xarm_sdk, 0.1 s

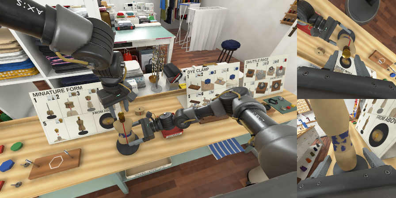R 466 4 86, -2 97 -26, 100 2 0, 91. L 463 23 283, 0 0 -100, -40 92 0, 46. Base. Camera 131 -18 655, 70 -16 -69, -22 -97 0
right.set_servo_cartesian([465.6, 4.3, 86.2, 179.8, -75.1, 91.2])
right.set_gripper_position(703)
left.set_servo_cartesian([462.5, 23.3, 282.6, 179.8, 0.1, -156.3])
left.set_gripper_position(356)
base.move(0.0, 0.0, 0.0)

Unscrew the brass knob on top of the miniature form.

right.set_servo_cartesian([463.8, 23.9, 85.4, 179.8, -75.1, 91.2])
left.set_servo_cartesian([463.3, 23.2, 266.4, 179.8, 0.1, -157.3])
base.move(-0.1, 0.0, 0.0)
